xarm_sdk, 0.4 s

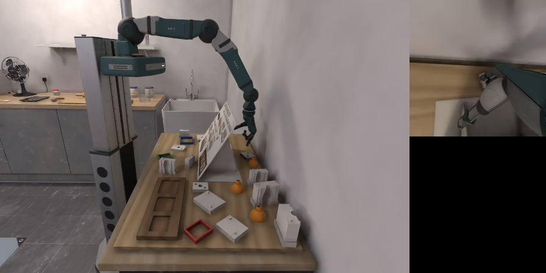R 571 176 107, -56 26 -79, 70 -36 -62, 71, tips 15 -12 123, 16 104 124, 6 44 74. Base. Camera 626 -952 528, -21 91 -36, 97 24 2
arm.set_servo_cartesian([570.8, 176.3, 106.6, -141.9, 1.0, 63.4])
arm.set_gripper_position(628)
arm.move_thumb(15.5, -12.3, 123.0)
arm.move_index(16.0, 103.7, 124.5)
arm.move_middle(6.1, 43.5, 74.3)
base.move(0.0, 0.0, 0.0)

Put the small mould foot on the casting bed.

arm.set_servo_cartesian([581.0, 145.1, 108.2, -141.9, 1.0, 59.1])
arm.set_gripper_position(629)
arm.move_thumb(15.7, -12.3, 123.3)
arm.move_index(15.9, 105.9, 124.2)
arm.move_middle(6.1, 43.6, 73.7)
